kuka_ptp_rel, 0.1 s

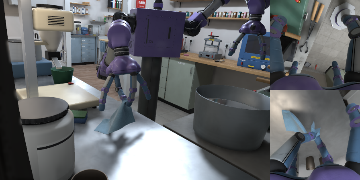R joints 36 17 93 90 -154 46, 670 -343 120, 24 11 -96, 88 39 27, 0, tips 0 -9 180, 116 0 177, -1 10 180, -115 0 177. L joints -1 137 118 -70 81 -93, 444 406 299, 0 0 -100, 0 -100 0, 195, tips 0 110 179, 110 0 179, 0 -110 179, -110 0 179. Camera 1398 -534 414, -91 27 -31, 27 96 7

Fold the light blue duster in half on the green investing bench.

R: PTP_REL {A1 -0.87, A2 0.41, A3 0.62, A4 -2.23, A5 4.31, A6 -3.50}
R: GRIP(0.4)
L: PTP_REL {A1 0.05, A2 -0.03, A3 0.04, A4 -0.04, A5 0.03, A6 0.03}
